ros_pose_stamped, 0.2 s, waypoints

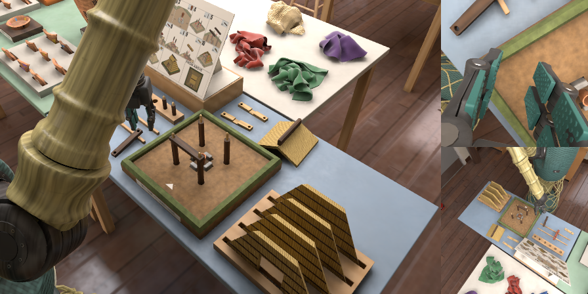R 576 -166 134, 6 0 -100, 21 -98 1, 38. Base. Camera -172 -583 877, 68 16 -72, 24 -97 0
pose: {position: {x: 0.5757, y: -0.1656, z: 0.1339}, orientation: {x: 0.994, y: 0.105, z: 0.031, w: 0.002}}
gripper: {position: 0.0375}
base: {forward: 0.0000, left: 0.0000, turn_left: 0.000}

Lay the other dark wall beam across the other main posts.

pose: {position: {x: 0.5931, y: -0.1114, z: 0.0996}, orientation: {x: 0.998, y: -0.039, z: 0.046, w: 0.006}}
